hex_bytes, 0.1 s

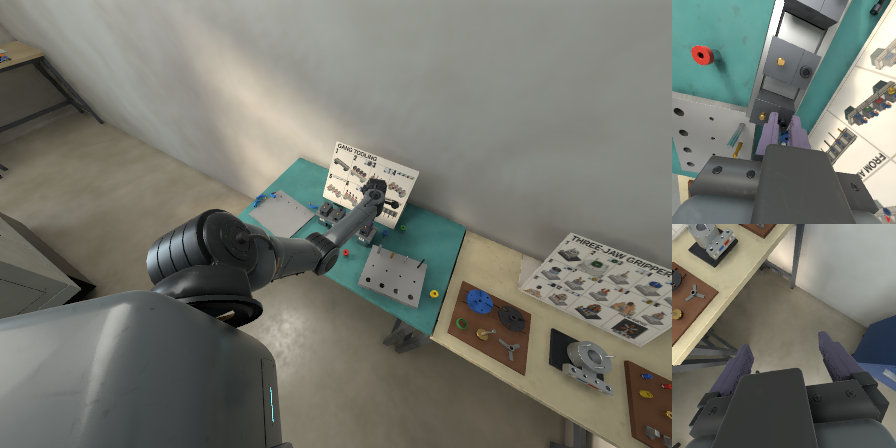R 431 696 -267, 62 79 4, 20 -11 -97, 94. L 148 819 575, 0 100 -1, 35 0 94, 18. Base. Head 76 56. Camera 1800, 0 83 56, 100 0 0

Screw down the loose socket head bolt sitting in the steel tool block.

800800800800800800000800800800800800800FFF800800800800800
